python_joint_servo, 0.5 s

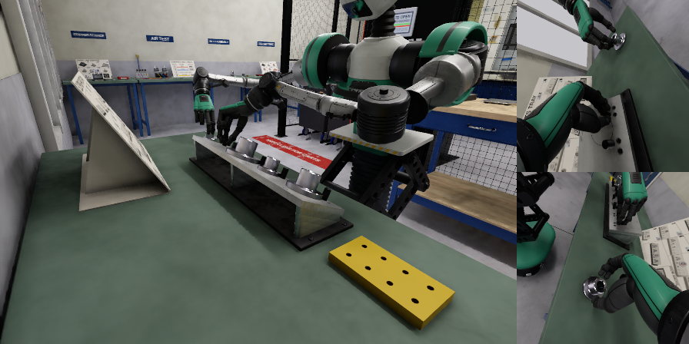R joints 2 70 16 87 106 -90 -76, 405 -466 42, -1 0 -100, 32 95 0, 43, tips 15 18 124, 23 76 126, 7 76 125, -10 40 66, -21 39 60. L joints 79 4 -83 96 38 -59 13, 460 -217 66, 43 0 -90, -24 96 -12, 8, tips 15 -35 125, 24 -57 125, 7 -59 126, -10 -42 59, -22 -41 53. Torso joints 231. Base. Camera 849 532 307, -52 -76 -38, -83 56 1
right.servo_j([0.036, 1.222, 0.274, 1.525, 1.847, -1.579, -1.333])
right.gripper.move(0.043)
right.move_thumb(0.015, 0.018, 0.124)
right.move_index(0.023, 0.076, 0.126)
right.move_middle(0.007, 0.076, 0.125)
right.move_ring(-0.010, 0.040, 0.066)
right.move_little(-0.021, 0.039, 0.060)
left.servo_j([1.384, 0.076, -1.453, 1.667, 0.660, -1.038, 0.234])
left.gripper.move(0.008)
left.move_thumb(0.015, -0.035, 0.125)
left.move_index(0.024, -0.057, 0.125)
left.move_middle(0.007, -0.059, 0.126)
left.move_ring(-0.010, -0.042, 0.059)
left.move_little(-0.022, -0.041, 0.053)
torso.move(0.231)
base.move(0.000, 0.000, 0.000)

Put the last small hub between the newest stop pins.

right.servo_j([0.031, 1.204, 0.258, 1.519, 1.831, -1.561, -1.351])
right.gripper.move(0.030)
right.move_thumb(0.015, 0.024, 0.124)
right.move_index(0.023, 0.066, 0.126)
right.move_middle(0.007, 0.069, 0.125)
left.servo_j([1.414, 0.073, -1.419, 1.720, 0.686, -1.105, 0.249])
left.gripper.move(0.020)
left.move_thumb(0.015, -0.029, 0.125)
left.move_index(0.024, -0.064, 0.125)
left.move_middle(0.007, -0.065, 0.126)
left.move_ring(-0.010, -0.041, 0.061)
left.move_little(-0.022, -0.041, 0.056)
